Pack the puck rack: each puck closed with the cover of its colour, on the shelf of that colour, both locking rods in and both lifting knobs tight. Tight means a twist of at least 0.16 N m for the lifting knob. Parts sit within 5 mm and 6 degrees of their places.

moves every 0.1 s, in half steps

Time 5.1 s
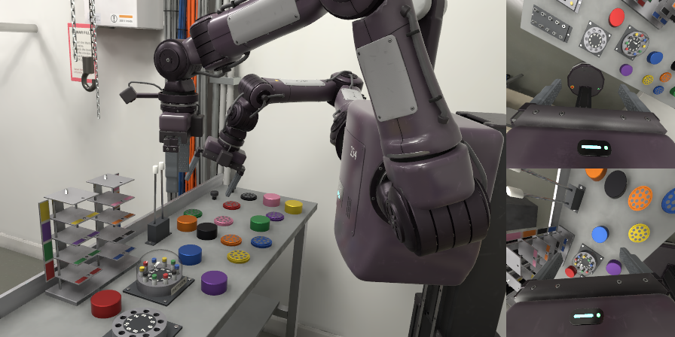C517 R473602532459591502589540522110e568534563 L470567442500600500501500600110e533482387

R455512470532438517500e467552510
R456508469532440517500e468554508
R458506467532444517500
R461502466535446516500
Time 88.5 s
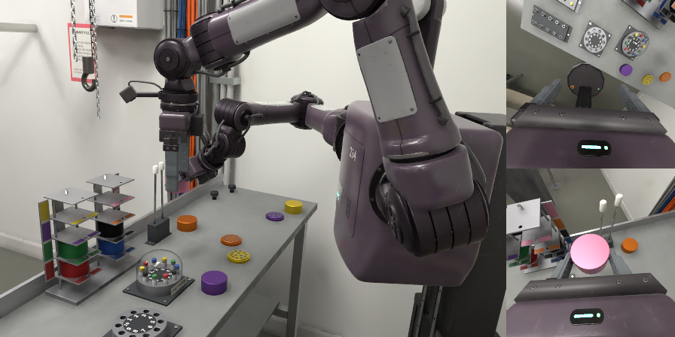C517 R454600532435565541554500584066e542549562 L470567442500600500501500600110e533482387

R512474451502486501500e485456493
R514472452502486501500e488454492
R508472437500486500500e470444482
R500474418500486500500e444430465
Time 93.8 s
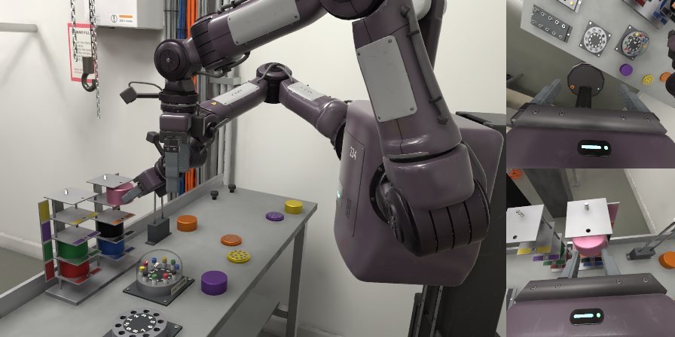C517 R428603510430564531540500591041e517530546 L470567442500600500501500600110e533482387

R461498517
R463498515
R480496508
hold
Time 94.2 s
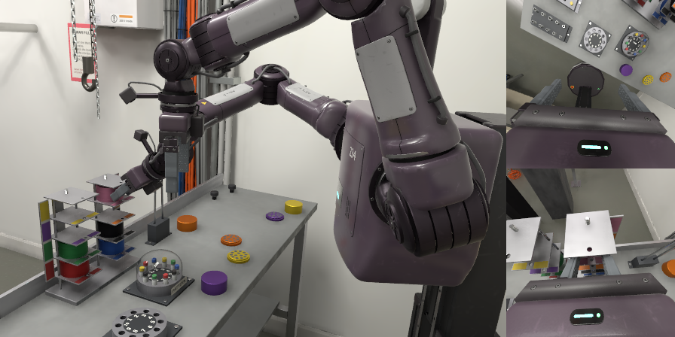C517 R421603514430564531541500591041e516531545 L470567442500600500501500600110e533482387

hold
hold
R530498485e501492498
R561500474500500500539
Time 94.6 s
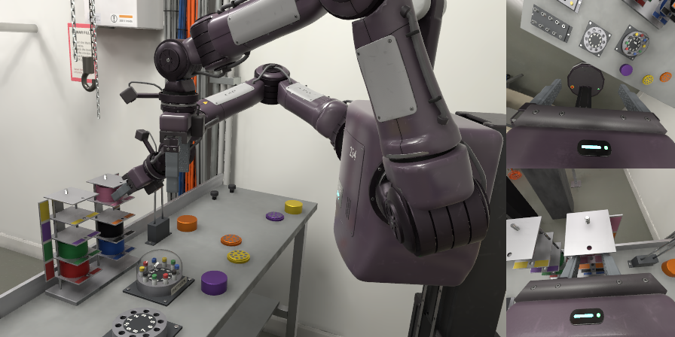C517 R423603513430564531540500591041e516530545 L470567442500600500501500600110e533482387

R584498475
R595500487500502500500
R584506526501506498500
R569512567501510498500e563520546
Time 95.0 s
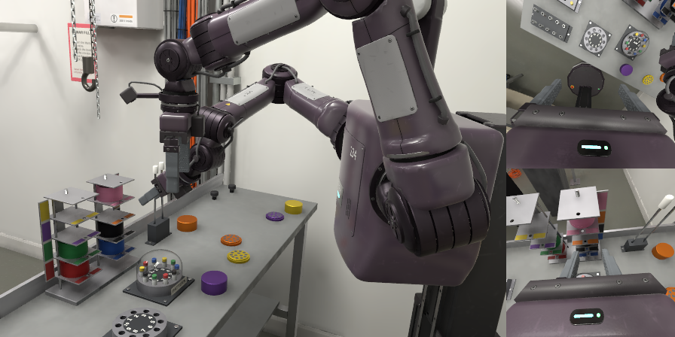C517 R441604512430564532542500591050e523531550 L470567442500600500501500600110e533482387

R560516587499512497500e585536555
R557516590499512497500e598556555
R559516589499514497500e603566546
R562514588501518498500e599566531
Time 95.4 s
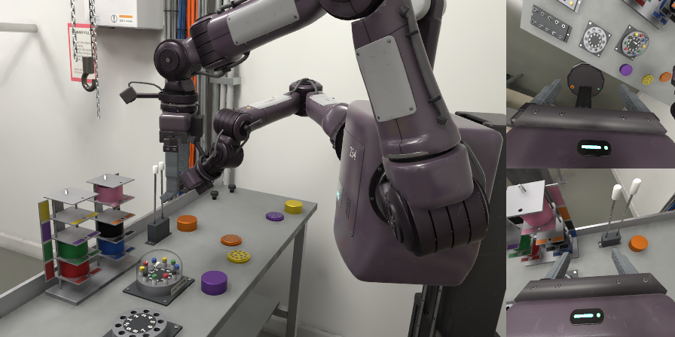C517 R454608532435566537550500586080e545542562 L470567443500600500501500600110e533482387

R562516586501520498500
R565520584501522498500
R566522581500524500500
R571524578502528501500
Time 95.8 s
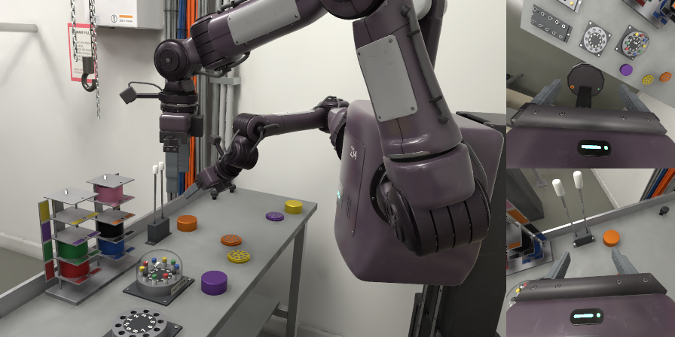C517 R468613551443567547564500577080e566554565 L470567442500600500501500600110e533482387

R576528576502532501500e570536491
R581530569503536503500e561528488
R586534560505538504500e543506491
R591538551507540504500e527492494
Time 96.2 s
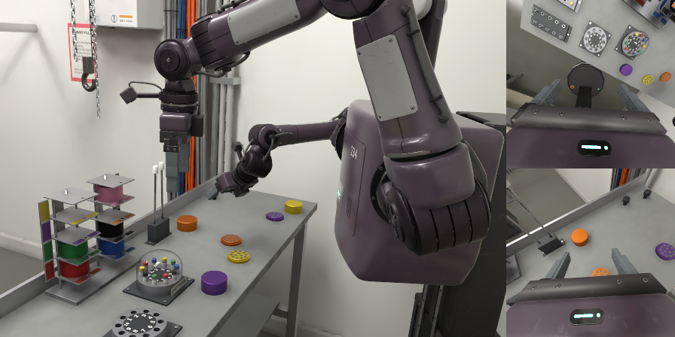C517 R485620567456565562582500558080e580559563 L470567442500600500501500600110e533482387

R594540541507538504500e516484495
R593540537509534503500e518484497
R580534531509524503500e533476490
R567526526508516502500e537456489
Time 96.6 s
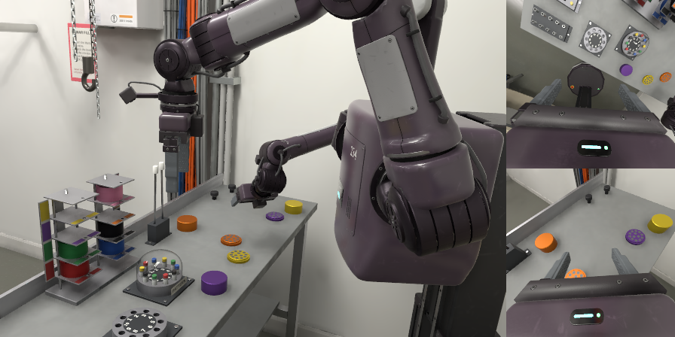C517 R502628575470560574593500537080e587555561 L470567442500600500501500600110e533482387

R561522526506512502500e525436494
R551516525506508502500e505426497
R539512521504504501500
R533510521
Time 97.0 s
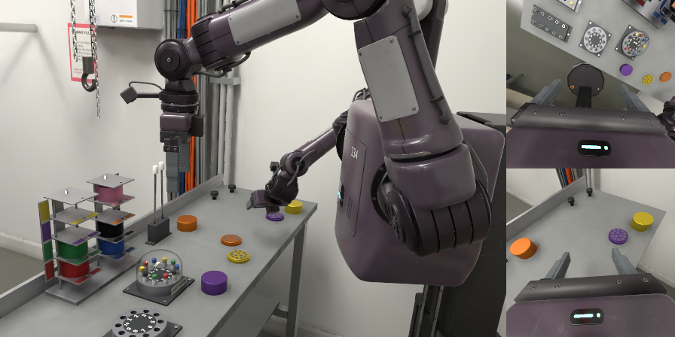C517 R514632581476556579596499530080e589541560 L470567442500600500501500600110e533482387

R532510523502502501500e482450496
R536510525e482464498
R551514542502500501500e480458496
R564516563501498503500e478456495
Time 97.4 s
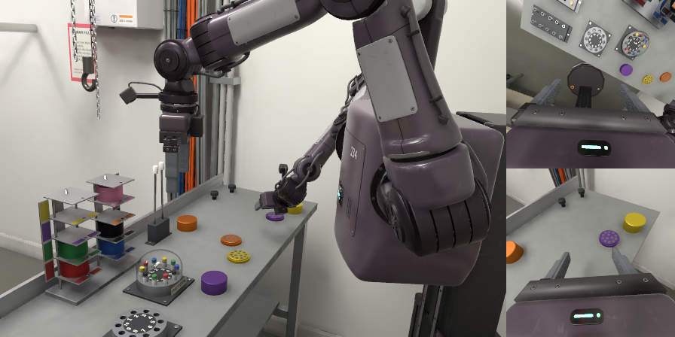C517 R522635587477555580596499528080e585530559 L470567442500600500501500600110e533482387

R565512578499494502500e485464493
R562512581498492499500
R559510585494492498500
R554508585492492498500
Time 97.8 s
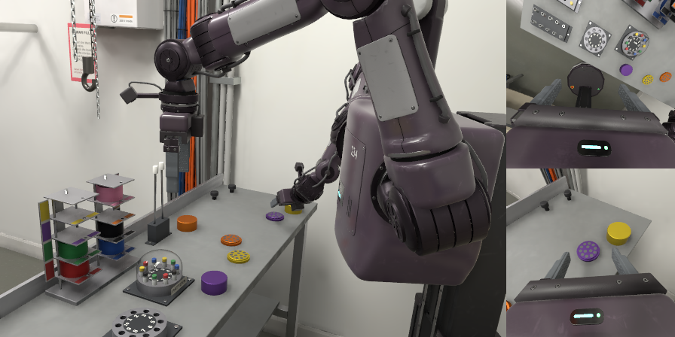C517 R537639607473557578594500533080e583524558 L470567442500600500501500600110e533482387

R552504586492494498500
R549502588492494498500
R542502577491494497500
R531502561492494498500
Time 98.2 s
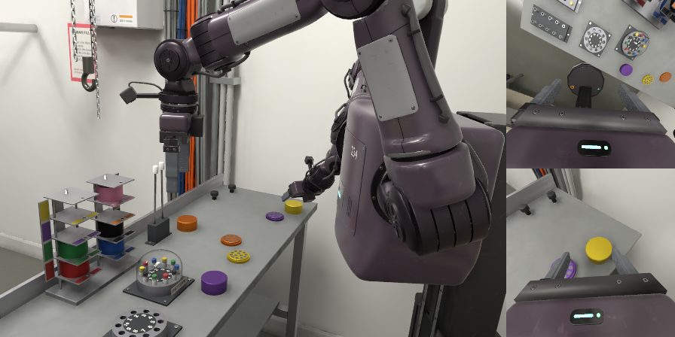C517 R547641626470562572592500538080e582523558 L470567442500600500501500600110e533482387

R518498533e501510503
R508498509498500499500
hold
hold
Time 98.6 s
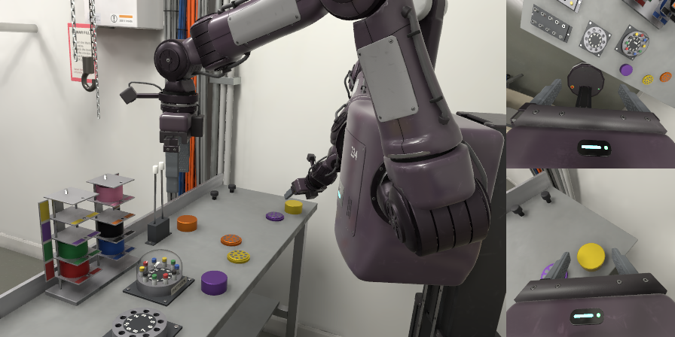C517 R549641631470564570592500540080e582524558 L470567442500600500501500600110e533482387

hold
hold
hold
hold
hold
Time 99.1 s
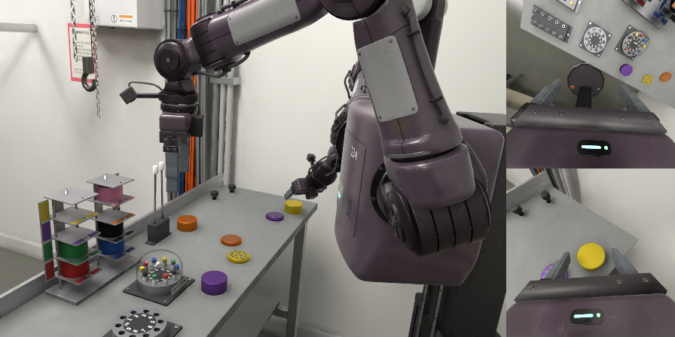C517 R549641631470564570592500539080e582524558 L470567442500600500501500600110e533482387

R499524504
R494552511
R492564512500498500500
R496556513
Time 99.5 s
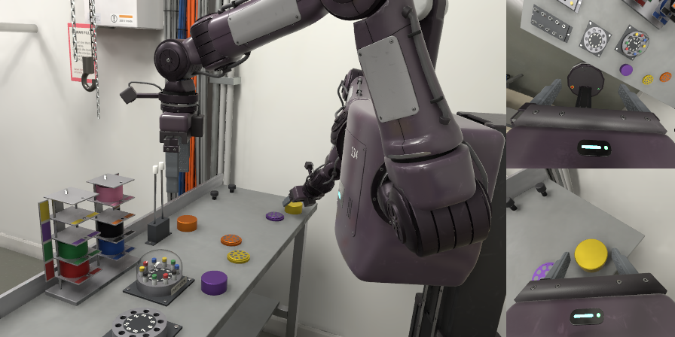C517 R547650633469564570592500540080e578532562 L470567442500600500501500600110e533482387

R500532506
hold
R504496495
R503496497502500501460
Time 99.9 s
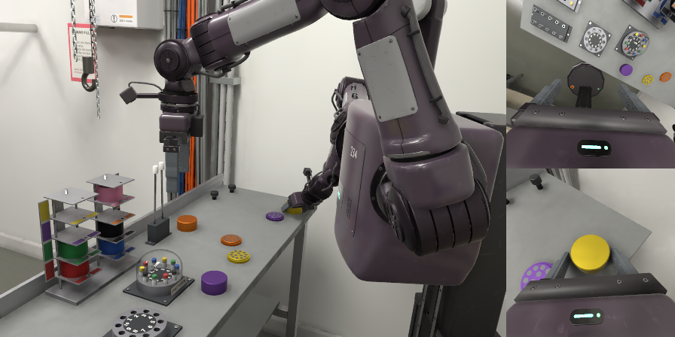C517 R547655634469564570592500540080e576536563 L470567442500600500501500600110e533482386

R501498498500500500460
R500500500500500500460
hold
hold
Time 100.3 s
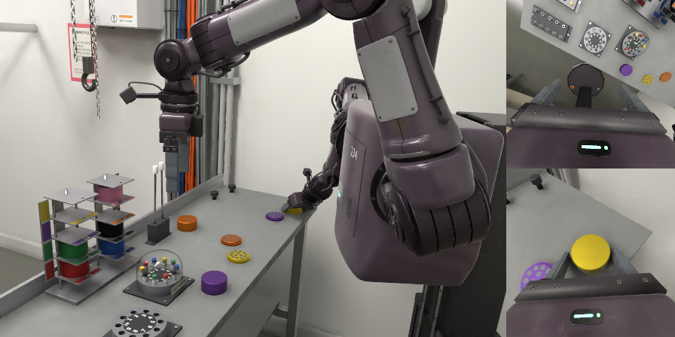C517 R547655634469564570592500540080e575537563 L470567442500600500501500600110e533482387

R503496497
hold
R503496499500500500460
R503498499500500500490
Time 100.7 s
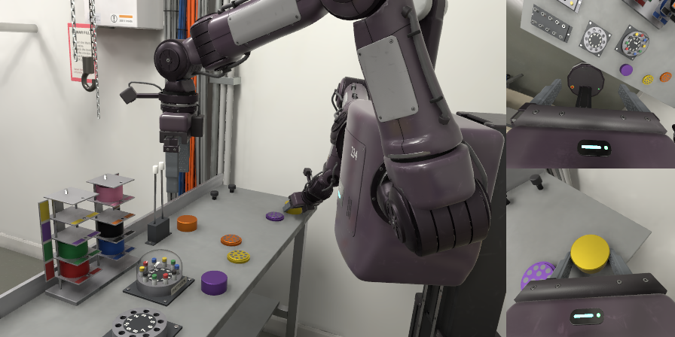C517 R547655634469564570592500540066e575536563 L470567442500600500501500600110e533482387

R501498498500500500490
R501498498500500500490
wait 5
R503474497
R503450497
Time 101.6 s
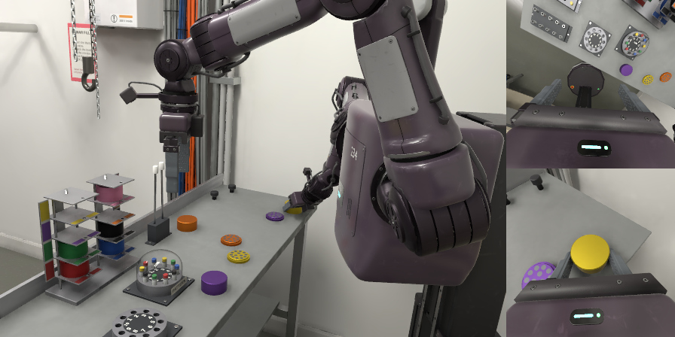C517 R547654634469564570592500540066e576535563 L470567442500600500501500600110e533482387

R503442499
R501450498
R501470498
hold
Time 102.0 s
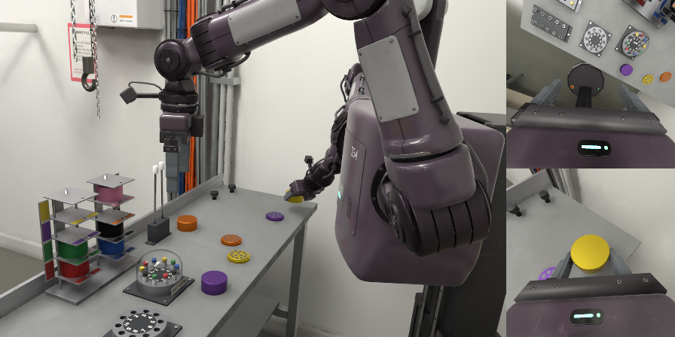C517 R547643634469564570592500540066e580527559 L470567442500600500501500600110e533482387

hold
hold
R503496499
hold
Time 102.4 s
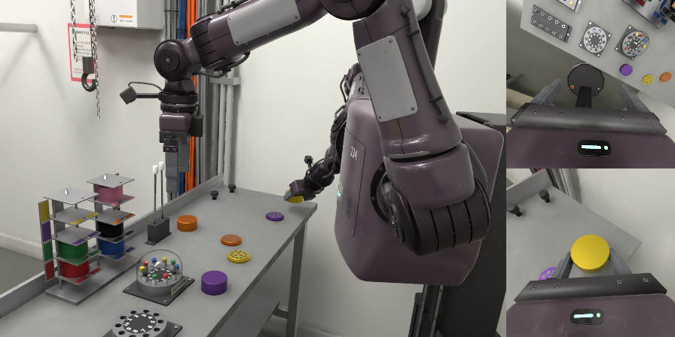C517 R547643634469564570592500540066e580527559 L470567442500600500501500600110e533482387

hold
R503496499
hold
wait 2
R501494498 L503496497
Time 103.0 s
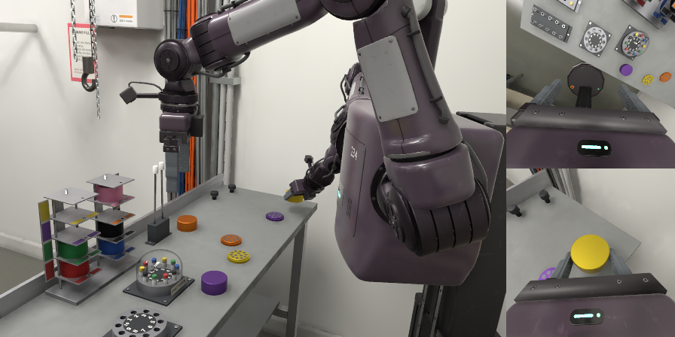C517 R547643634469564570592500540066e580527559 L470567442500600500501500600110e533482387

R501486498e506494500 L501488496e497490503
R503476497e506484502 L501476496e496478505
R503466497e499472502 L503466499e496468505
R501458498e497464501 L503458497e498462506
